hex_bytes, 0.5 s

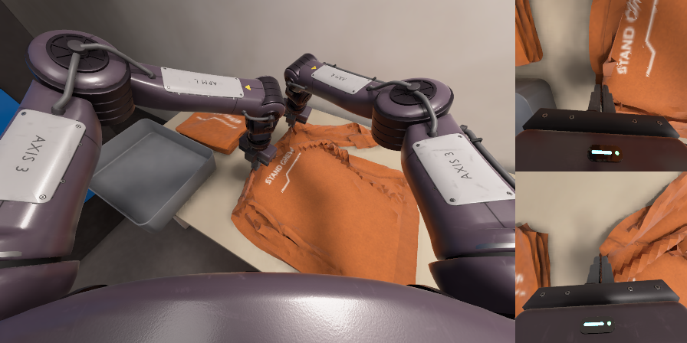R 140 515 604, 7 93 36, 90 11 -43, 2. L -10 514 384, -8 100 5, 80 10 -59, 2. Base. Head 0 55. Camera 606, 0 82 57, 100 1 0

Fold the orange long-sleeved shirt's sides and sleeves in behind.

8856BF5188BE8AD45DFF17647365238B07D2BF5FC8800800800800800
